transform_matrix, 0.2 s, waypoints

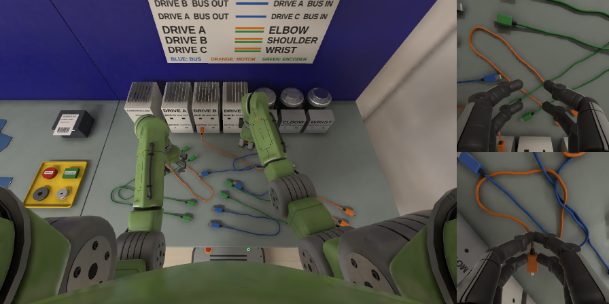R 535 -88 897, -1 -1 -100, -87 49 0, 0, tips 19 -3 147, 18 6 147, -18 12 145, -18 -14 146. L 412 211 944, 2 0 -100, 1 100 0, 29, tips 19 22 147, 18 -22 147, -18 -23 147, -18 23 146. Base. Head 0 62. Camera 98 1 1650, 47 0 -88, 0 -100 0
right matrix: -0.493 -0.870 -0.010 0.535 -0.870 0.493 -0.010 -0.088 0.014 0.004 -1.000 0.897; gripper: 0.000; thumb: 0.019 -0.003 0.147; index: 0.018 0.006 0.147; middle: -0.018 0.012 0.145; ring: -0.018 -0.014 0.146
left matrix: -1.000 0.006 0.019 0.412 0.006 1.000 -0.003 0.211 -0.019 -0.003 -1.000 0.944; gripper: 0.029; thumb: 0.019 0.022 0.147; index: 0.018 -0.022 0.147; middle: -0.018 -0.023 0.147; ring: -0.018 0.023 0.146
base: 0.000 0.000 0.000
head: 0.002 1.080

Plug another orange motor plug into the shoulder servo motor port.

right matrix: -0.694 -0.719 -0.024 0.532 -0.719 0.695 -0.020 -0.099 0.032 0.003 -0.999 0.899; thumb: 0.019 0.029 0.123; index: 0.018 -0.039 0.110; middle: -0.018 -0.030 0.115; ring: -0.018 0.029 0.115
left matrix: -1.000 0.006 0.021 0.412 0.006 1.000 -0.002 0.211 -0.021 -0.001 -1.000 0.944; index: 0.018 -0.023 0.146; middle: -0.018 -0.022 0.147
